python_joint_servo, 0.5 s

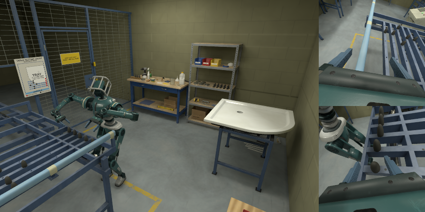R joints 40 99 -64 99 -32 82 -115, 282 -384 110, -13 81 -57, 99 16 0, 70. L joints 103 77 -81 130 -119 66 55, 493 278 319, 85 -9 -52, -10 -99 1, 110. Torso joints 390. Base. Camera 1513 1527 1141, -82 -43 -37, -46 89 0
right.servo_j([0.696, 1.733, -1.125, 1.736, -0.550, 1.432, -2.011])
right.gripper.move(0.070)
left.servo_j([1.797, 1.336, -1.415, 2.271, -2.071, 1.153, 0.952])
left.gripper.move(0.110)
torso.move(0.390)
base.move(0.000, 0.000, 0.000)

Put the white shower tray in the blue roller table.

right.servo_j([0.696, 1.736, -1.126, 1.740, -0.550, 1.430, -2.011])
left.servo_j([1.798, 1.339, -1.414, 2.273, -2.070, 1.152, 0.951])
base.move(-0.031, 0.010, 0.011)
